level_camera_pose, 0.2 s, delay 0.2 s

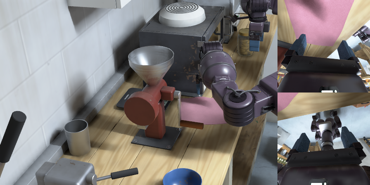R 427 801 1733, 0 100 0, 37 0 93, 94. L 220 921 1580, -1 100 0, 100 1 -9, 94. Camera 1021, -4 50 87, 100 8 0
R607700683500600500537500593094 L555730645499600500600501491094

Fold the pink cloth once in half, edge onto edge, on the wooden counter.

L550745647500600499600500491074
